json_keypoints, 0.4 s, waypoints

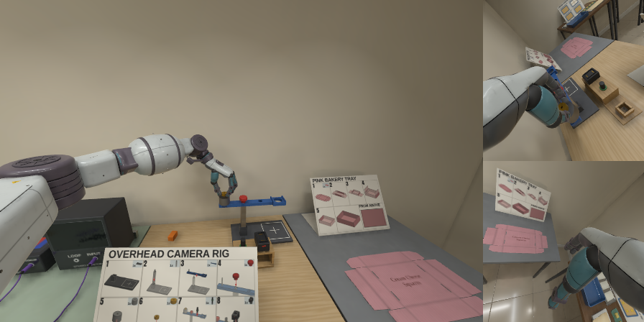R 619 -607 1245, 0 0 -100, 100 0 0, 119, tips 21 -13 152, 30 130 154, 6 130 155. L 814 401 1077, 2 -2 -100, -39 92 -2, 18, tips 21 -38 153, 30 -76 154, 6 -77 154. Base. Head 25 17. Camera 217 39 1449, 87 40 -30, 42 -91 0
{"right": {"points": [619.7, -606.8, 1365.3, 550.0, -606.9, 1245.4, 689.0, -606.9, 1245.1], "thumb": [21.3, -13.5, 151.9], "index": [30.0, 129.6, 153.6], "middle": [5.7, 130.2, 154.5]}, "left": {"points": [811.5, 403.0, 1196.8, 806.3, 418.4, 1076.5, 821.0, 383.9, 1077.3], "thumb": [20.7, -38.2, 152.7], "index": [30.3, -75.5, 154.4], "middle": [5.6, -76.7, 153.7]}, "base": [0.0, 0.0, 0.000], "head": [0.428, 0.302]}

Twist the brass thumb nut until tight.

{"right": {"points": [618.9, -607.3, 1366.0, 549.5, -607.4, 1246.0, 688.5, -607.4, 1246.1]}, "left": {"points": [811.1, 402.7, 1195.7, 807.8, 411.7, 1075.6, 816.9, 390.4, 1075.9], "thumb": [20.6, -47.2, 150.2], "index": [30.1, -70.3, 153.0], "middle": [5.9, -74.7, 152.8]}, "base": [0.0, 0.7, -0.001]}
